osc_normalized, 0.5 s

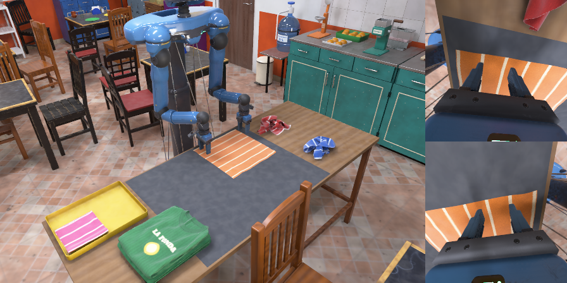R 334 -139 850, 0 0 -100, -100 0 0, 56. L 333 194 849, 0 0 -100, 100 0 0, 56. Base. Camera 1606 -1106 1981, -64 52 -56, 65 76 -3

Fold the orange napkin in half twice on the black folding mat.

[0.433, 0.003, -0.037, -0.004, 0.003, 0.000, -0.18, 0.441, 0.011, -0.032, 0.000, 0.000, 0.000, -0.18, 0.000, 0.000, 0.000]
